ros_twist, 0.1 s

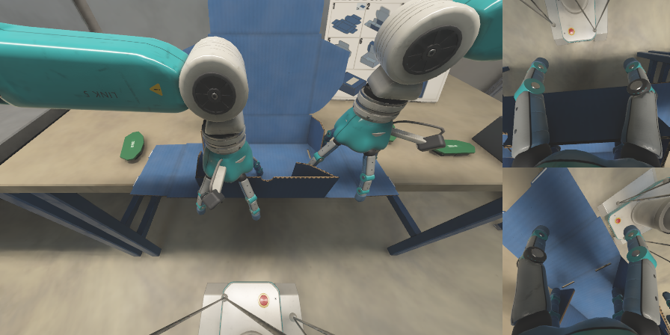R 379 -184 840, 0 -1 -100, -20 98 -1, 126, tips 0 -72 124, 73 0 123, 0 73 123, -73 0 123. L 339 38 813, -2 0 -100, -63 78 1, 126, tips 0 72 123, 73 0 123, 0 -73 123, -73 0 123. Base. Head 0 50. Camera 152 0 1107, 64 0 -77, 0 -100 0

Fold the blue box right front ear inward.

right_twist: {linear: {x: -0.056, y: 0.044, z: 0.004}, angular: {x: 0.00, y: -0.03, z: -0.11}}
right_gripper: {position: 0.126}
right_thumb: {thumb_x: 0.000, thumb_y: 0.000, thumb_z: 0.000}
right_index: {index_x: 0.000, index_y: 0.000, index_z: 0.000}
right_middle: {middle_x: 0.000, middle_y: 0.000, middle_z: 0.000}
right_ring: {ring_x: 0.000, ring_y: 0.000, ring_z: 0.000}
left_twist: {linear: {x: 0.000, y: 0.000, z: 0.000}, angular: {x: 0.00, y: 0.00, z: 0.00}}
left_gripper: {position: 0.117}
left_thumb: {thumb_x: 0.000, thumb_y: 0.000, thumb_z: 0.000}
left_index: {index_x: 0.000, index_y: 0.000, index_z: 0.000}
left_middle: {middle_x: 0.000, middle_y: 0.000, middle_z: 0.000}
left_ring: {ring_x: 0.000, ring_y: 0.000, ring_z: 0.000}
cmd_vel: {linear: {x: 0.000, y: 0.000}, angular: {z: 0.00}}
head: {pan: 0.00, tilt: 0.00}
